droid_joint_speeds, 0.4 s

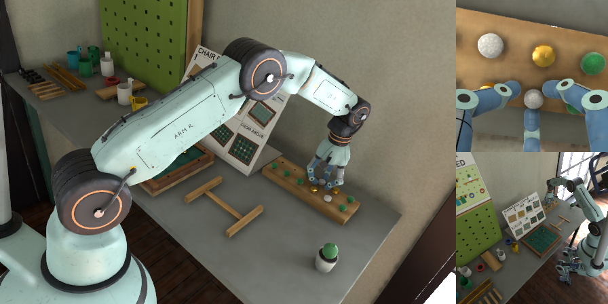R joints 31 44 65 7 61 -91, 522 -321 46, 0 0 -100, 54 84 0, 27, tips 0 -22 146, 19 11 147, -19 11 147. Torso joints 155. Base. Camera -320 -393 678, 73 35 -59, 50 -86 12

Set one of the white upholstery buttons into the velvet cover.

[0.00, 0.00, 0.00, 0.00, 0.00, 0.01, 0.89, 0.000, 0.018, -0.001, -0.016, -0.011, 0.000, 0.015, -0.008, 0.000, 0.000, 0.000, 0.000, 0.000]
